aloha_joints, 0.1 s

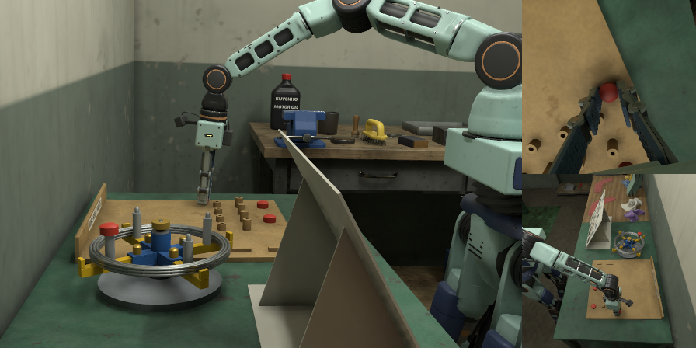R joints 48 69 35 66 -40 51 1, 604 -316 884, 10 -2 -99, -16 -99 0, 26. Torso joints 456. Base. Camera 640 1147 1249, -12 -97 -21, -99 11 4
[0.833, 1.202, 0.610, 1.156, -0.700, 0.883, 0.010, 0.19, 0.456, 0.000, 0.000, 0.000]

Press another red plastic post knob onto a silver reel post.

[0.835, 1.194, 0.611, 1.159, -0.697, 0.887, 0.009, 0.10, 0.456, 0.000, 0.000, 0.000]
